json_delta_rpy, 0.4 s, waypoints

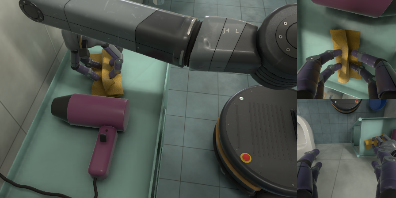R 730 -10 1101, 0 0 -100, 0 100 0, 151, tips 22 -87 176, 22 87 176, -22 87 176, -22 -87 176. L 735 230 826, -16 -4 -99, 96 22 -16, 25, tips 22 23 174, 22 -21 174, -22 -22 174, -22 21 174. Camera 538 698 1356, 9 -58 -81, -99 -15 -1

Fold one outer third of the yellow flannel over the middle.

{"right": {"position": {"x": 0.6, "y": 0.1, "z": -0.5}}, "left": {"position": {"x": 2.8, "y": 0.3, "z": -1.4}, "rotation": {"roll": -0.1, "pitch": 0.7, "yaw": 0.0}, "grip": 0.25, "thumb": {"thumb_x": 0.5, "thumb_y": 7.4, "thumb_z": 2.7}, "index": {"index_x": 0.0, "index_y": -7.0, "index_z": 1.8}, "middle": {"middle_x": 0.0, "middle_y": -6.5, "middle_z": 1.9}, "ring": {"ring_x": 0.0, "ring_y": 10.0, "ring_z": 3.0}}}
